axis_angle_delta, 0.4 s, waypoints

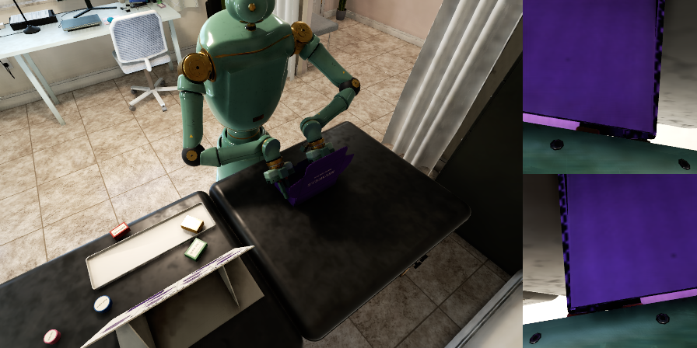R 543 -107 693, 69 -1 -73, 1 100 -1, 9. L 548 102 694, 69 0 -72, 1 100 1, 9. Base. Camera 1068 -556 1578, -57 35 -74, 54 84 -2

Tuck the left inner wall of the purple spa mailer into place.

right position: 0.0 0.1 -0.7; rotation: 0.74 -0.68 0.00 0.5; gripper: 4.0
left position: 0.0 -0.1 -0.7; gripper: 4.0
base: 0.0 0.0 0.0
